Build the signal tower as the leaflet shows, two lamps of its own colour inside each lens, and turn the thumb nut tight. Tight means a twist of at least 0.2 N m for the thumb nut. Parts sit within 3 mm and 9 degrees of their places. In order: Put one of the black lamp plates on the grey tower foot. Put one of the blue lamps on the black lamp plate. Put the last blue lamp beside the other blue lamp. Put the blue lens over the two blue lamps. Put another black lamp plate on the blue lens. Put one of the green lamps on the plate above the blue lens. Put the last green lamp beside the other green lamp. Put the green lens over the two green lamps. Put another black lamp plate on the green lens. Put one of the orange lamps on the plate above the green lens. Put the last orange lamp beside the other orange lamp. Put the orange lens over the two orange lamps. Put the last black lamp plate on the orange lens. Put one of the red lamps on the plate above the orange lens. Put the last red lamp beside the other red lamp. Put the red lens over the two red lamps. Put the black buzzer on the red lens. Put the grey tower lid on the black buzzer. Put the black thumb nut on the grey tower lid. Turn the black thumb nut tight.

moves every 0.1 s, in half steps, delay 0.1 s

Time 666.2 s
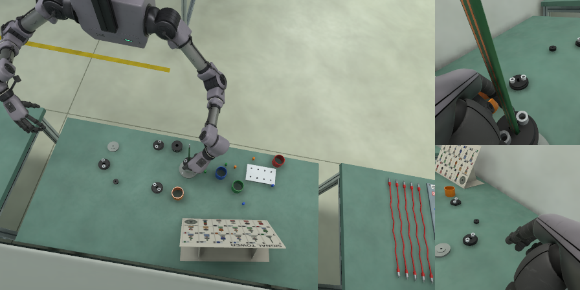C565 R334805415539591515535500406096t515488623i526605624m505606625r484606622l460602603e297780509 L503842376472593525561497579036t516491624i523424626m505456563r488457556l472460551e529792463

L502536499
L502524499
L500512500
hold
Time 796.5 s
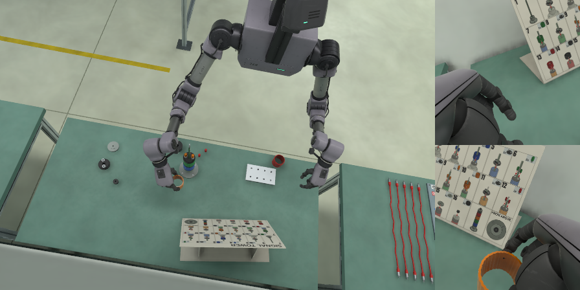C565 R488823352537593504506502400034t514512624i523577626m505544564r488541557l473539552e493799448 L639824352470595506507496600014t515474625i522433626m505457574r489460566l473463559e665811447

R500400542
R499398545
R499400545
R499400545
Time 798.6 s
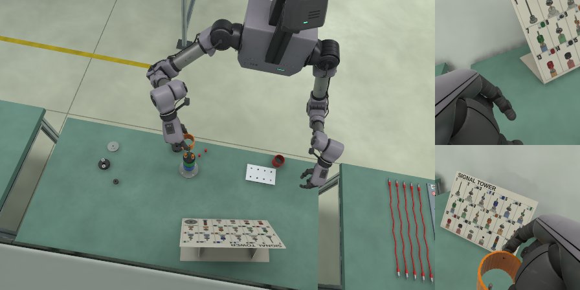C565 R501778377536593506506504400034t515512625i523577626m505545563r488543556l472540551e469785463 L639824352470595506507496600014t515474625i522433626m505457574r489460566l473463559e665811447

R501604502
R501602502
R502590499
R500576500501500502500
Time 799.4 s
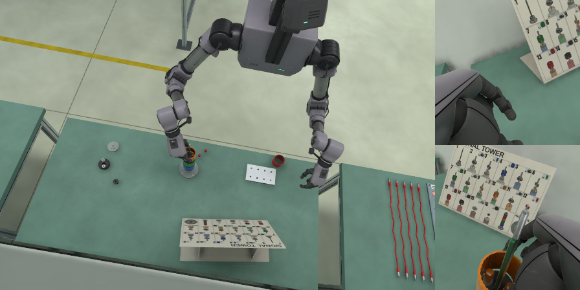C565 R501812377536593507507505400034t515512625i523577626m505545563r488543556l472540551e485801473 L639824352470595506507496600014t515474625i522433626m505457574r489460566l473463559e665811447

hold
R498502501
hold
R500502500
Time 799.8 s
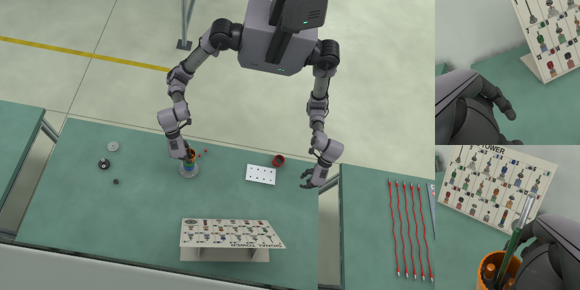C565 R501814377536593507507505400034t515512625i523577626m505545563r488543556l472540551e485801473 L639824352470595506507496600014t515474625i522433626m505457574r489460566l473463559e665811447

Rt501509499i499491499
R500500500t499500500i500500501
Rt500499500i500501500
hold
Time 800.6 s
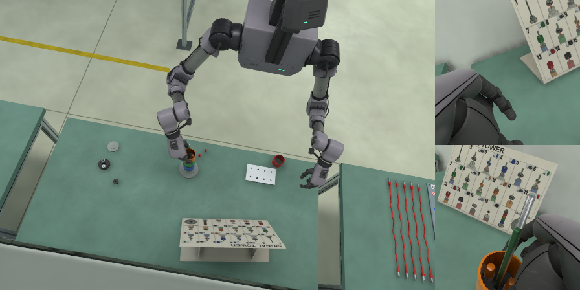C565 R501813377536593507507505400038t515509625i524580626m505545563r488543556l472540551e485800473 L639824352470595506507496600014t515474625i522433626m505457574r489460566l473463559e665811447

R471470494t500494500m500500506r500499505l501498505
R445470491t500498500m500500506r500499505l501498506
R424484495500506500500i500501500m500500506r500499505l500499504
R408502499499518498500m500499505r500499505l500499503
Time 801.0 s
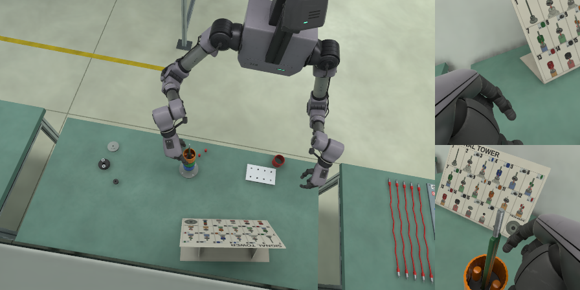C565 R495808376536593507507505400049t515502625i524589626m505544569r488542560l473538556e477794472 L639824352470595506507496600014t515474625i522433626m505457574r489460566l473463559e665811447

R405520509499528498500r500499504
R409530516500532500500l500500501
R410536517498536501500
R408538518498538501500
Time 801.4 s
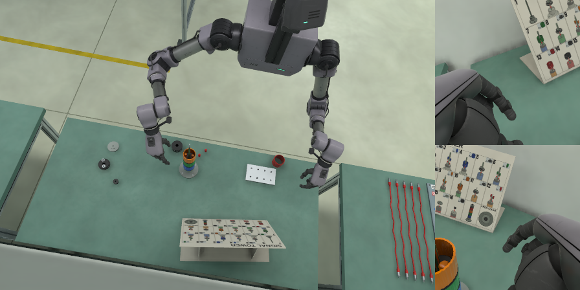C565 R473812377537593499486505401048t515503625i524589626m505543574r489540566l473537559e461777485 L639824352470595506507496600014t515474625i522433626m505457574r489460566l473463559e665811447

R411538519498538501500
R411538519498538501500
R411538519500538500500
R411538519500538500500
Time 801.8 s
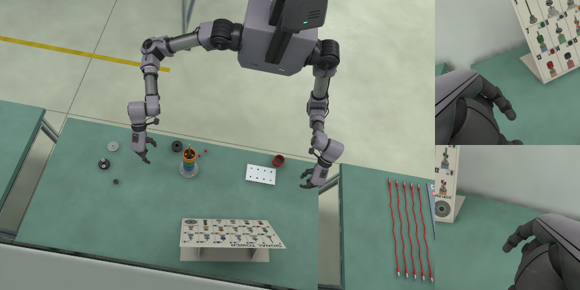C565 R456819380535593490462504407048t515503625i524589626m505543574r489540566l473538559e457770490 L639824352470595506507496600014t515474625i522433626m505457574r489460566l473463559e665811447

R413538518498536501500
R413540518499538503500
R414540520501538502500
R414538520500538500500
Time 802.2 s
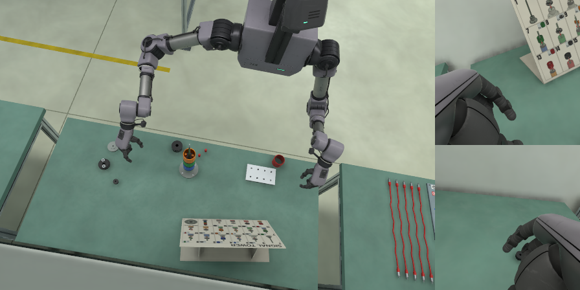C565 R434828384530593479436504424048t515503625i524589626m505543574r489540566l473538559e459772492 L639824352470595506507496600014t515474625i522433626m505457574r489460566l473463559e665811447

R414538517498536501500
R414538517499536503500
R414540517501538502500
R416540516501538502500
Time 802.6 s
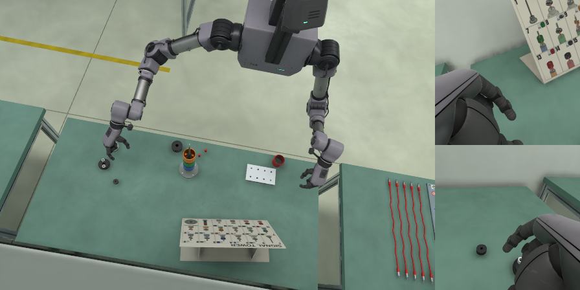C565 R414836388524593471417503444048t515503625i524589626m505543574r489540566l473538559e463779487 L639824352470595506507496600014t515474625i522433626m505457574r489460566l473463559e665811447

R415538514498538501500
R415538514498536501500
R428532513501532502500
R450524507501524502500
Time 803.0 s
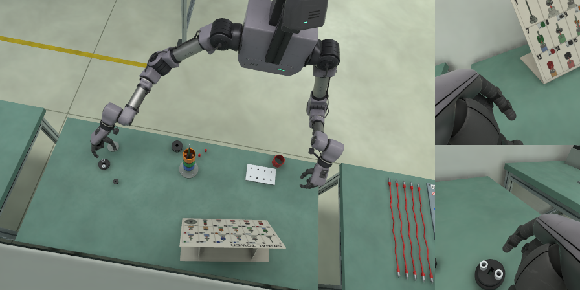C565 R395844392515592465406503467048t515503625i524589626m505543574r489540566l473538559e466784476 L639824352470595506507496600014t515474625i522433626m505457574r489460566l473463559e665811447

R472516503501514502500
hold
hold
hold
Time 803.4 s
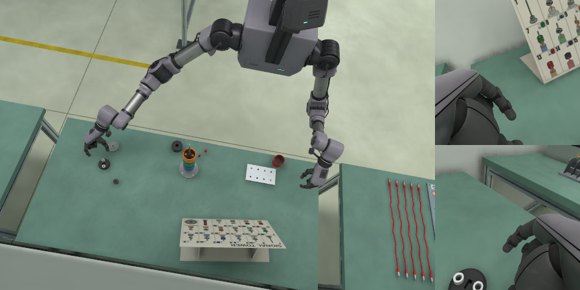C565 R390846393512593464403503476048t515503625i524589626m505543574r489540566l473538559e467785471 L639824352470595506507496600014t515474625i522433626m505457574r489460566l473463559e665811447

hold
hold
R502500499
hold
R502500499
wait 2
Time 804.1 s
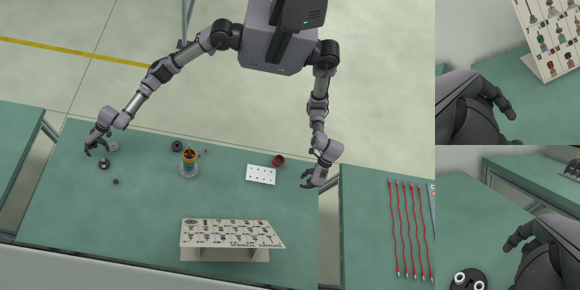C565 R390846392512593464403503476048t515503625i524589626m505543574r489540566l473538559e467785471 L639824352470595506507496600014t515474625i522433626m505457574r489460566l473463559e665811447

hold
R504512488
R508528474
R513550459
R514562454
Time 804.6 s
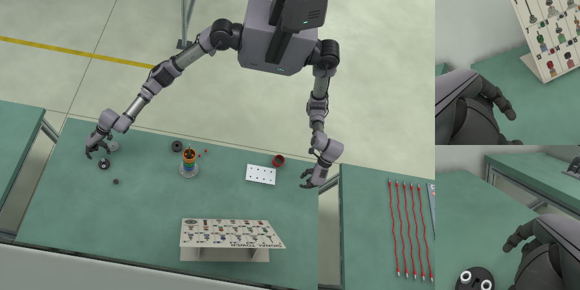C565 R391852388512593464403503476048t515503625i524589626m505543574r489540566l473538559e471787462 L639824352470595506507496600014t515474625i522433626m505457574r489460566l473463559e665811447

R513558464
R509542480
R501520495
R500508500
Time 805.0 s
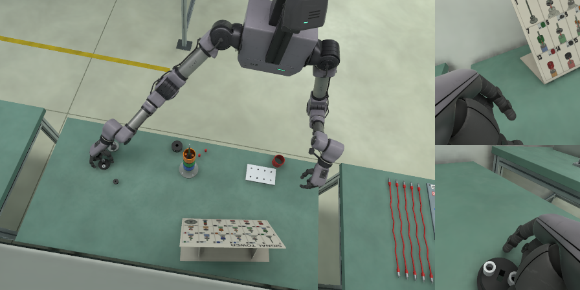C565 R394861383512593464403503476049t515502625i524589626m505543574r489540566l473538559e475785448 L639824352470595506507496600014t515474625i522433626m505457574r489460566l473463559e665811447

hold
Rt499502500
Ri500498500
Rt499505500i499495500
hold
Rt500505500i500495500
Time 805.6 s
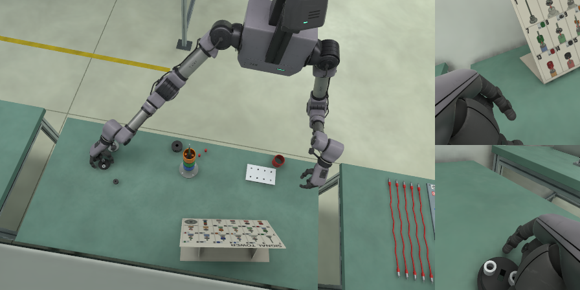C565 R393861382512593464403503476046t515503624i524586626m505543574r489540566l473538559e475785447 L639824352470595506507496600014t515474625i522433626m505457574r489460566l473463559e665811447

Rt500505500i500495500
Ri500495500
Rt500505500i500495500
Ri499495500
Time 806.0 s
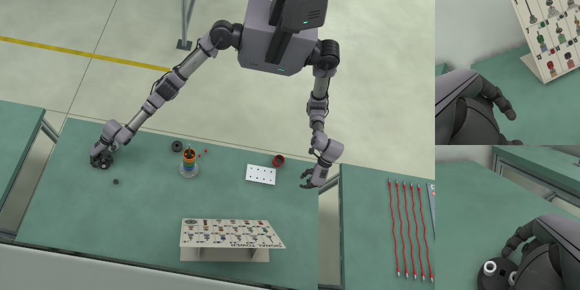C565 R393861382512593464403503476041t516505624i524581626m505543574r489540566l473538559e475785447 L638824352470595506507496600014t515474625i522433626m505457574r489460566l473463559e665811447

Rt499505500i499495500
Ri499495500
Rt499505500i499495500
Rt500504500i500497499
Rt500512500i499489498m500500498r500500498l500500498
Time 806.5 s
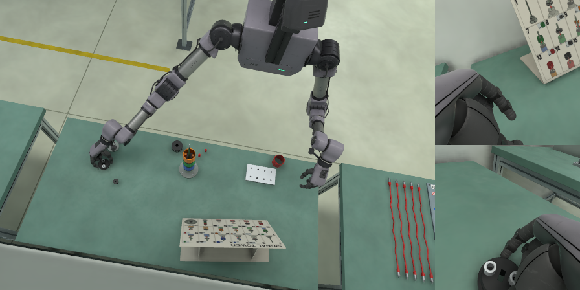C565 R393861382512593464403503476038t515507624i523577626m505543574r489540566l473538559e475785448 L638824352470595506507496600014t515474625i522433626m505457574r489460566l473463559e665811447

Rt501521499i499482496m500500497r500500497
R501500502t500523498i498480496m500500497r500500497l500500497
R501484502t501525497i499480495m500500497r500500497
R501464502i498479495m500500497r500500497l500500498
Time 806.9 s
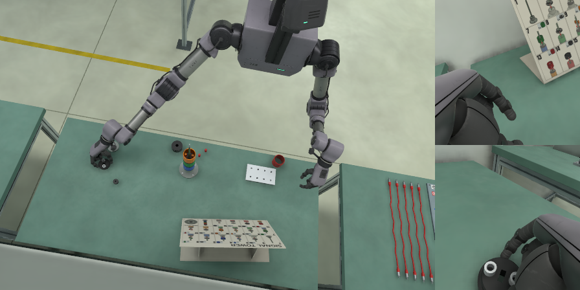C565 R394860382512593465403503476035t513509624i523575625m505543570r489540562l473538556e475786450 L639824352470595506507496600014t515474625i522433626m505457574r489460566l473463559e665811447

R518440499498494501500t504523497m500500497r500500497l500500498
R540426492498486501500m500500497r500500497l500500498
R563426488500478500500
R582432481499472498500m500500497r500501497l500501498
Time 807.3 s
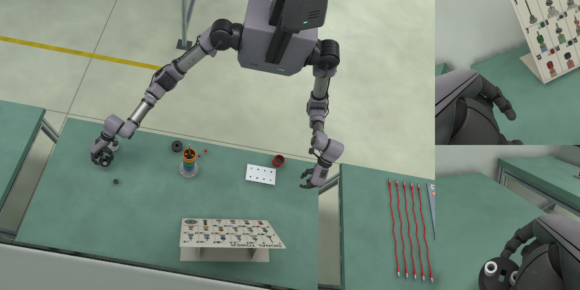C565 R401846381514593466405502468035t514510624i523575625m505543567r489540559l473538554e472789468 L639824352470595506507496600014t515474625i522433626m505457574r489460566l473463559e665811447

R591436480501470497500
R593438483501468497500
R591434484499466498500t504522497m500501498r500501499l500501498
R590434487499466498500
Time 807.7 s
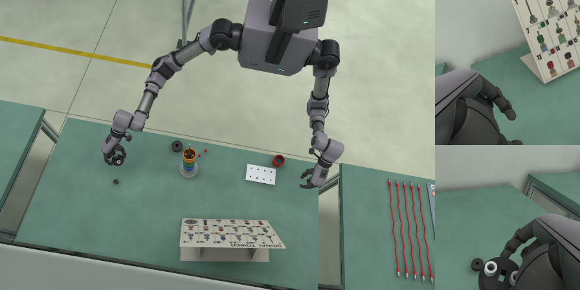C565 R421832378521593470415502448035t514510624i523575625m505544564r488542556l473539552e468786480 L639824352470595506507496600014t515474625i522433626m505457574r489460566l473463559e665811447

R590432490501468497500
R586432495501468497500
R585428498499466498500
R586426499499466498500
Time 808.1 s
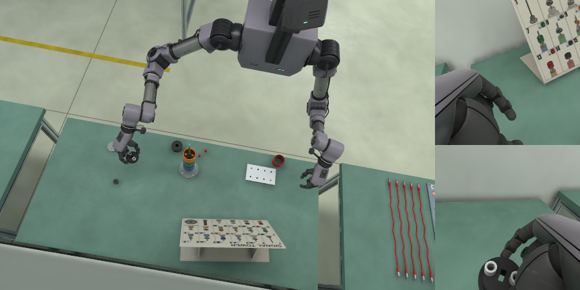C565 R440818377527593475429502429035t515510624i523575625m505544563r488542556l472539551e461776488 L639824352470595506507496600014t515474625i522433626m505457574r489460566l473463559e665811447

R587426501501466497500
R586428499501466497500
R586426499501466497500
R586426499501466497500
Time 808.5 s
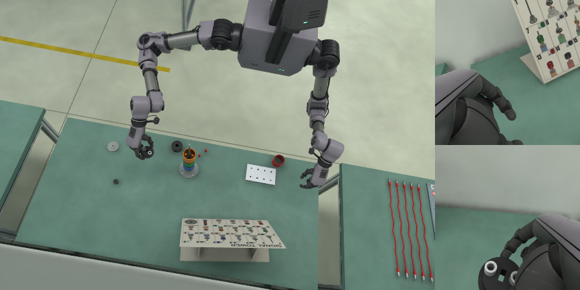C565 R459802377533593483448502414035t515510624i523575625m505544563r488542556l472539551e452759490 L639824352470595506507496600014t515474625i522433626m505457574r489460566l473463559e665811447

R586428499502466499500
R588426498499466498500
R588426498499466498500t505523497m500501500r500501500l500501500
R582428500502468499500
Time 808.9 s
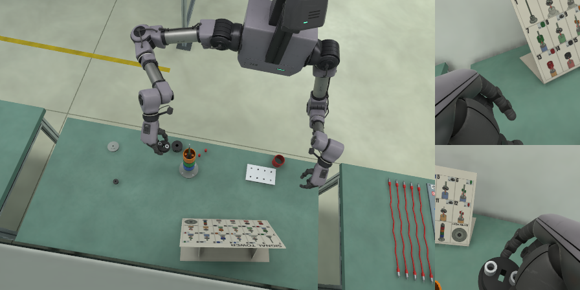C565 R475789377536593490467503406035t515510624i523575625m505544563r488542556l472539551e449751488 L639824352470595506507496600014t515474625i522433626m505457574r489460566l473463559e665811447

R570440500501472497500
R548460499499480498500
R525478499500490500500
hold
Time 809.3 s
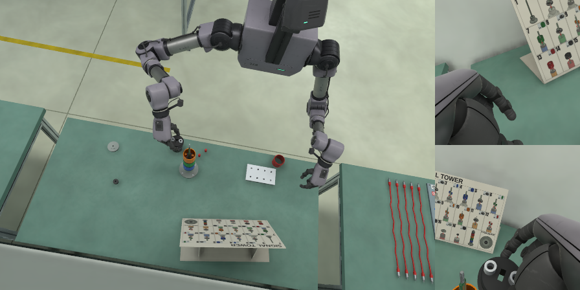C565 R489778378537593497484503401036t516509624i523575625m505545563r488543556l472540551e455766477 L638824352470595506507496600014t515474625i522433626m505457574r489460566l473463559e665811447

R502498499t502523497
hold
hold
hold
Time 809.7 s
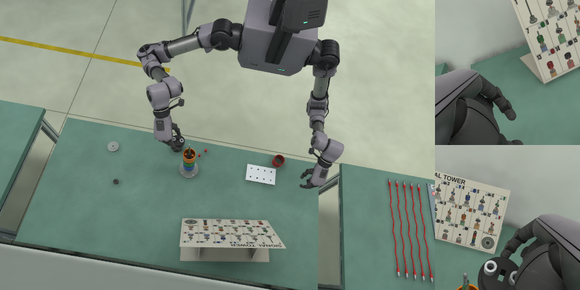C565 R489778378537593497484503401036t515509624i523575625m505545563r488543556l472540551e455767477 L638824352470595506507496600014t515474625i522433626m505457574r489460566l473463559e665811447

R513498499
R529498498
R549500496500498500500
R556504496
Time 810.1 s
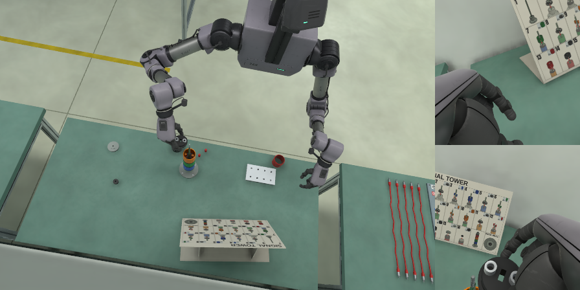C565 R493778378538593497484503401036t515509624i523575625m505545563r488543556l472540551e458772474 L638824352470595506507496600014t515474625i522433626m505457574r489460566l473463559e665811447

R545510496
R525516499503500501500
R510512501
hold
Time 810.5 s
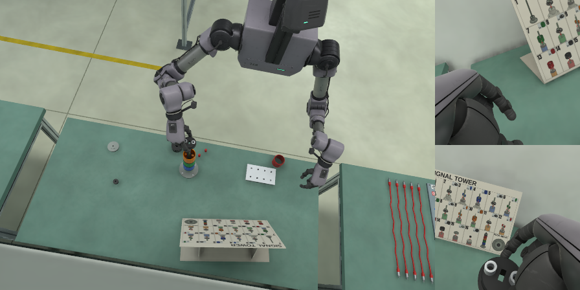C565 R501780377538593498485504401036t515509624i523575625m505545563r488543556l472540551e473790463 L639824352470595506507496600014t515474625i522433626m505457574r489460566l473463559e665811447

hold
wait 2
R499506498
R499512498
R500514500
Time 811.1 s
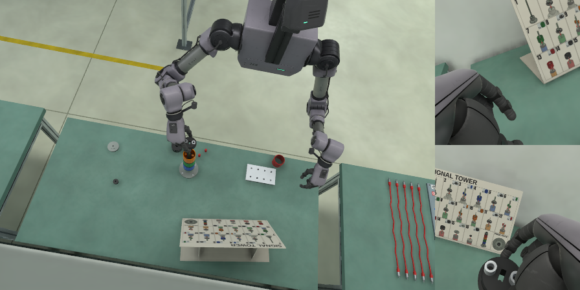C565 R501781377537593498485504401036t515509624i523575625m505545563r488543556l472540551e474790463 L639824352470595506507496600014t515474625i522433626m505457574r489460566l473463559e665811447

R500512500
R500508500
hold
hold
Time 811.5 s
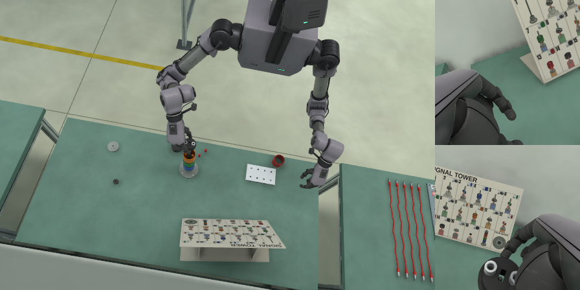C565 R501783377537593498485504401036t515509624i523575625m505545563r488543556l472540551e475791464 L639824352470595506507496600014t515474625i522433626m505457574r489460566l473463559e665811447

hold
R500512500
R500526500
R500532500
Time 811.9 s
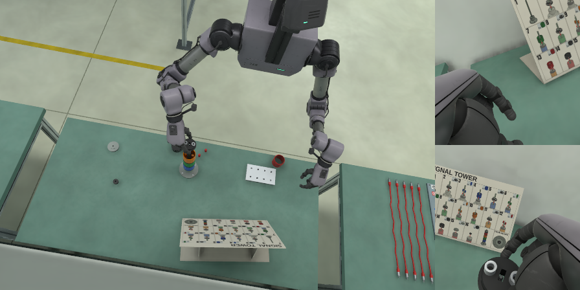C565 R501785377537593498485504401036t515509624i523575625m505545563r488543556l472540551e475792464 L638824352470595506507496600014t515474625i522433626m505457574r489460566l473463559e665811447

R498530501
R500530500
R500538500
R500558500
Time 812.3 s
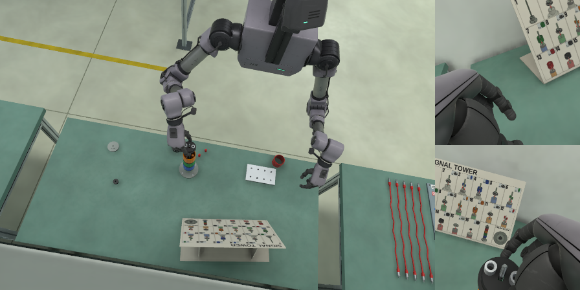C565 R501793377537593498485504401036t515509624i523575625m505545563r488543556l472540551e480796468 L639824352470595506507496600014t515474625i522433626m505457574r489460566l473463559e665811447

R500574500
R500566500
R500548500
R500532500
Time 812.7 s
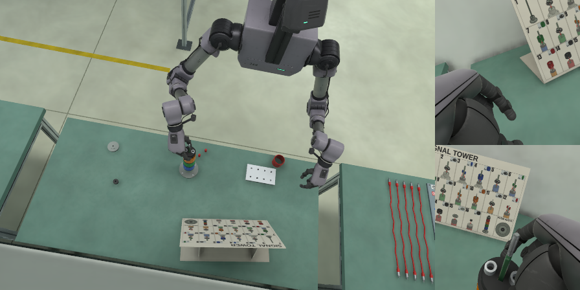C565 R501805377538593498485504401036t515509624i523575625m505545563r488543556l472540551e485801472 L639824352470595506507496600014t515474625i522433626m505457574r489460566l473463559e665811447

R500522500
R500512500
hold
hold
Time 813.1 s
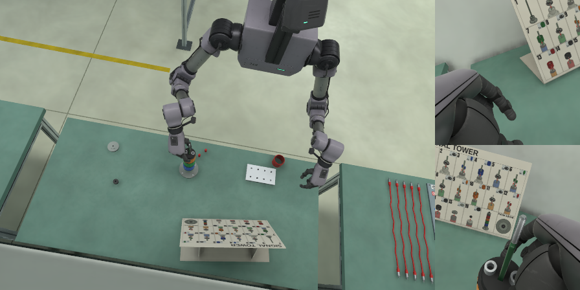C565 R501809377537593498485504401036t516509624i523575625m505545563r488543556l472540551e488803474 L639824352470595506507496600014t515474625i522433626m505457574r489460566l473463559e665811447

R500500500t502512499i499489498
Rt499500500i500499500
R500498500t500499500i500501500
hold
Rt501500500i500501500
R498496501t500499500
R494484501t500496500i500505500m500500501
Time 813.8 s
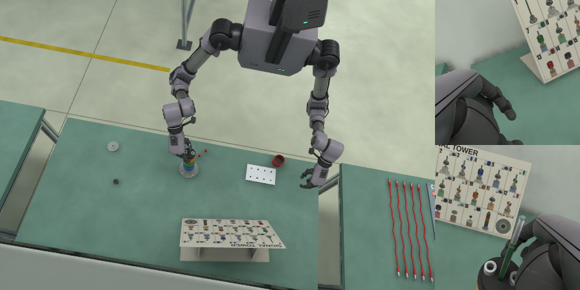C565 R501809377537593498485504401040t516507624i523578626m505545563r488543556l472540551e488803474 L639824352470595506507496600014t515474625i522433626m505457574r489460566l473463559e665811447

R482472501t499493500i501512500m500499505r500498504l500499504
R459470502m500498507r500497506l501497505
R441474503t500498500m500499508r500497507l501498506
R442480505t500501500i500501500r500499506l500499504
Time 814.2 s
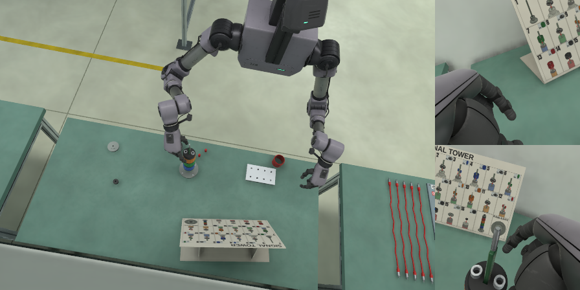C565 R495804377537593498485504401051t515501624i524589626m505543569r489540561l473538555e479796476 L639824352470595506507496600014t515474625i522433626m505457574r489460566l473463559e665811447

R456486505t500503500m500500504l500500503
R478494502l500500502
Rr500500501
hold
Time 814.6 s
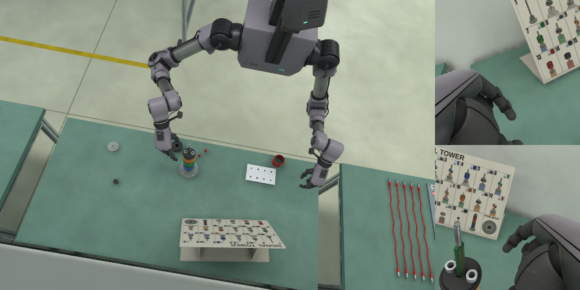C565 R487801378537593498485504401048t515503624i524589626m505543574r489540565l473538559e465783481 L639824352470595506507496600014t515474625i522433626m505457574r489460566l473463559e665811447

R500500500
R499502503t500502500i500499500
R503514510498502501500t500505500i500495500
R509530523t500508500i499492500
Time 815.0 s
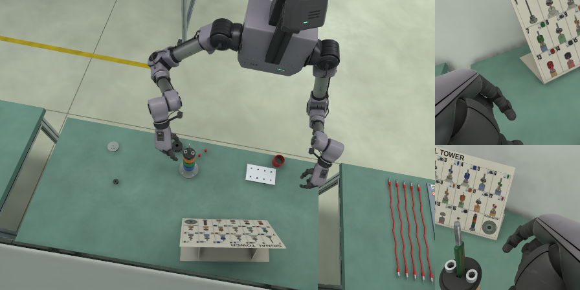C565 R487802379537593497485503401045t515505624i524587626m505543574r489540566l473538559e465782483 L638824352470595506507496600014t515474625i522433626m505457574r489460566l473463559e665811447

R517552539501504502500t500510500i499490500
R521570553501508502500t500511500i499489500
R528582558501510502500t500510500i499489500
R530584557501512502500t500508500i499489500
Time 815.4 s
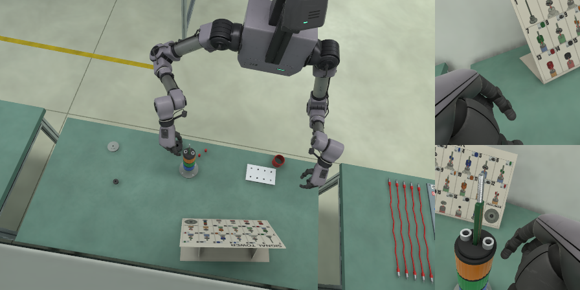C565 R492816389536593496480504402026t515518624i523574626m505543574r489540566l473538559e469784495 L638824352470595506507496600014t515474625i522433626m505457574r489460566l473463559e665811447

R535590549499516503500t500507500i500495500
R537590538500518504500t500499500i500497500
R541592524501522506500t500506499i499490498m500500499r500500499l500500499
R542588515501524506500t500501500i500499500m500500501r500500501l500500501
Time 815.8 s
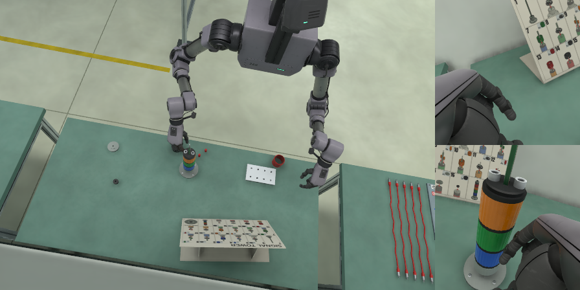C565 R499835397532594491466503406017t515522624i522566625m505543574r489540566l473538559e498803505 L639824352470595506507496600014t515474625i522433626m505457574r489460566l473463559e665811447

R537568508500520504500i500499500m500500501r500500501l500500501
R524544502500514504500t500501501i500504501
R509522499t500502500i500502500
R502506499501502502500
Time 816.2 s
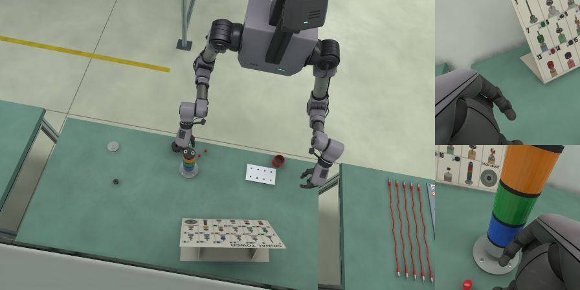C565 R505846398529595488456502410015t515525625i522566626m505543575r489540567l473538560e520810505 L639824352470595506507496600014t515474625i522433626m505457574r489460566l473463559e665811447

hold
hold
R512508497
R525520494
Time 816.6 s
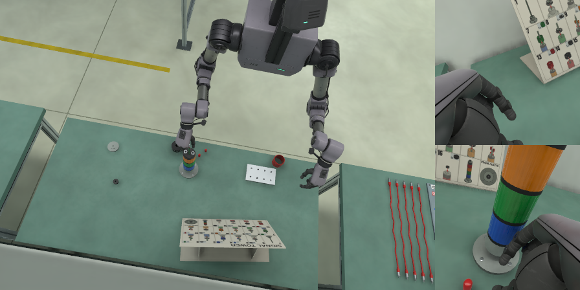C565 R505846398528595489456502410014t515526624i522567625m505543575r489540567l473538560e521810504 L639824352470595506507496600014t515474625i522433626m505457574r489460566l473463559e665811447

R541536491
R547548493
R536546494
R519534496
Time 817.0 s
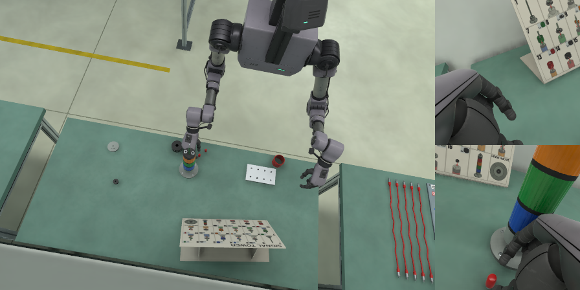C565 R514856396529595489456503410014t515526624i522567625m505543575r489540567l473538560e537812501 L639824352470595506507496600014t515474625i522433626m505457574r489460566l473463559e665811447

R503516498
hold
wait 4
R498500501
hold
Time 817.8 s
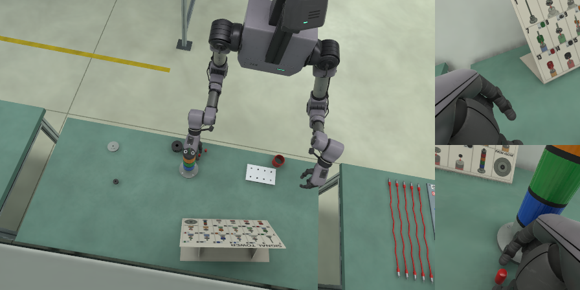C565 R514858396528595489456502410014t515526624i522567625m505543575r489540567l473538560e538812501 L639824352470595506507496600014t515474625i522433626m505457574r489460566l473463559e665811447

hold
hold
Rt500503500i500497500
Rt500505500i500496500
Ri500496500
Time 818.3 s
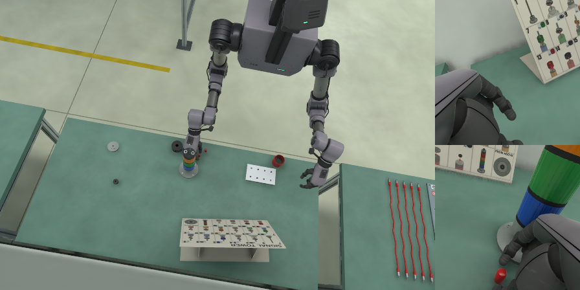C565 R514858396528595489456502410012t515527624i522565625m505543575r489540567l473538560e537812501 L639824352470595506507496600014t515474625i522433626m505457574r489460566l473463559e665811447

Rt500504500i500495500
Rt500504500i500495500
Rt500504500i500495500
Rt500504500i500495500
